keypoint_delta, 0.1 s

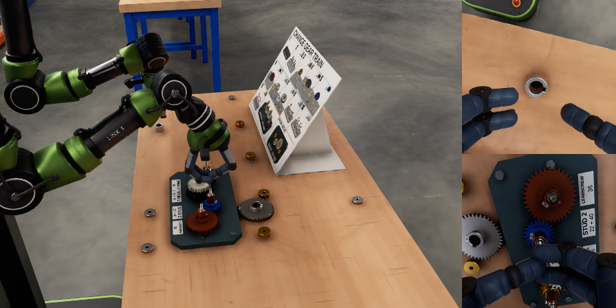R -59 601 840, -1 100 -1, -100 -1 -4, 0, tips 0 -3 128, 12 3 130, -12 3 130. L -238 642 1252, 0 100 0, -26 0 97, 38, tips 0 29 129, 12 -27 131, -12 -27 131. Base. Camera 698, -1 53 85, 100 2 0

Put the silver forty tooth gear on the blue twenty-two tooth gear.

R509500501501500498501500502t500494500i500506500m500506500 L500500500499500505501500496t500500500i500499500m500500500 B500500500
